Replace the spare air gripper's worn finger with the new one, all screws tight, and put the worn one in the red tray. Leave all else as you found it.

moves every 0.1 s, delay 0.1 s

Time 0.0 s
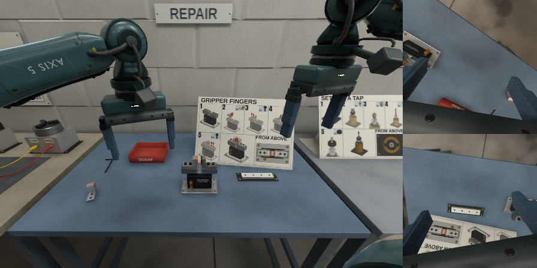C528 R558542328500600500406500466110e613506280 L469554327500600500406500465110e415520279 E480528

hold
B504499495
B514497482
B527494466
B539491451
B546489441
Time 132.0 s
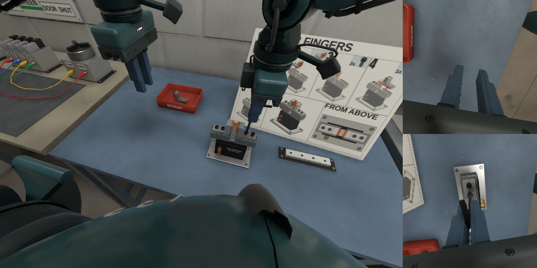C550 R531568318500600500482500402005e579483268 L469554329500600500470500405020e399517309 E517550

R500496500500477500500
R500499500500461500500
R500500501500450500500
R500500501500445500500
R499500502500442500500
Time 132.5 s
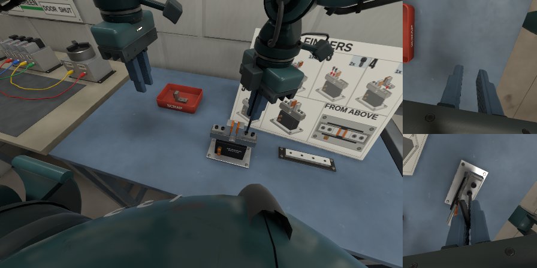C550 R531567318500600500545500411005e584487270 L469554329500600500470500405020e399517309 E517550

R498500502500442500500
R498500501500442500500e508515508
R499500500500442500500
R499501500500442500500
R499501500500442500500
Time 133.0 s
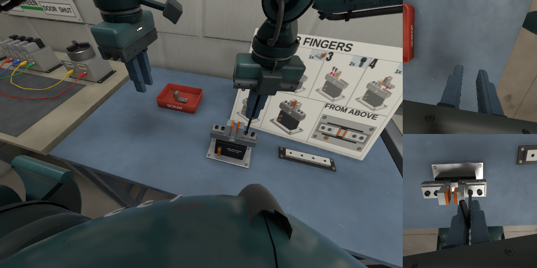C550 R530567319500600500600500500005e590497275 L469554329500600500470500405020e399517309 E517550

R499500499500442500500e506513505
R499500499500441501500
R499501498500441500500
R499501498500441500500e504512504
R499500499500442500500
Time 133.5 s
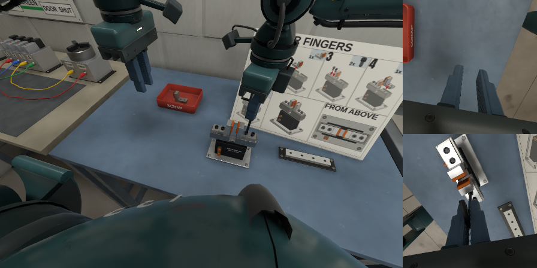C550 R529567318500600500544500590005e593505279 L469554329500600500470500405020e399517309 E517550

R499500499500442500500
R500501498500441500500
R501501498500442500500e503510503
R501500499500442500500
R501500499500441500500
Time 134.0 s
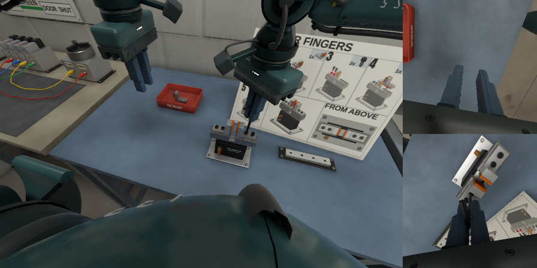C550 R529567317500600500439500579005e595512281 L469554329500600500470500405020e399517309 E517550

R502500500500442500500
R502500500500442500500e502508502
R501500500500441499500
R501500500500445499500
R501502500499467500500
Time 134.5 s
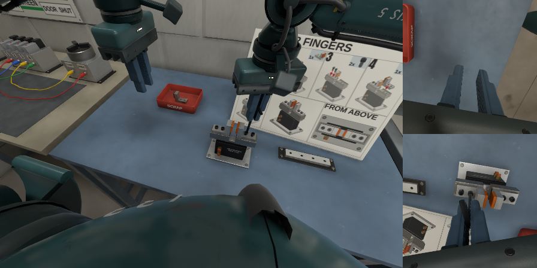C550 R530567317500600500402500481005e597518282 L469554329500600500470500405020e399517309 E517550

R501503500500488500500
R500503500
R500503500
R500504500
R500506500
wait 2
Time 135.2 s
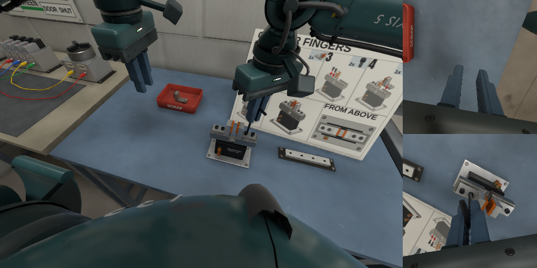C550 R531568317500600501408501462005e597520283 L469554329500600500470500405020e399517309 E517550

R499503500
R499500501
R499498501
R499498501
hold
R500501501
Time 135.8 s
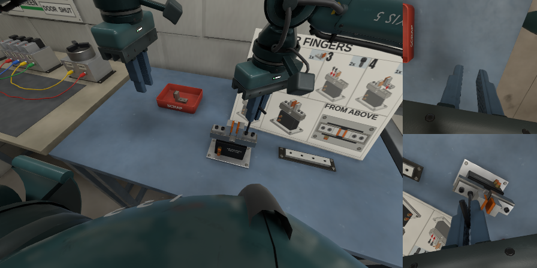C550 R530568317500600500407500462005e597520283 L469554329500600500470500405020e399517309 E517550

R500503501
R500503501
R499503501
R500505501
hold
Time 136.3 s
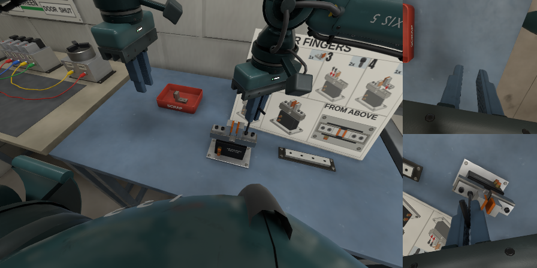C550 R530569318500600500407500462005e596520283 L469554329500600500470500405020e399517309 E517550

hold
hold
R499502500500524500500
R499502500500549500500e499492498
R499502500501558500500
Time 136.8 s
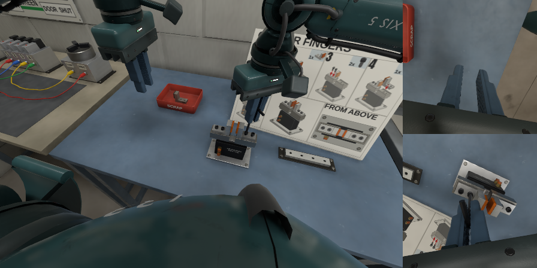C550 R530569317500600500403500476005e596520283 L469554329500600500470500405020e399517309 E517550

R499502500501559500500
R499502500500559501500e498489497
R498502500500559501500
R498502501500559500500
R499502501500559500500
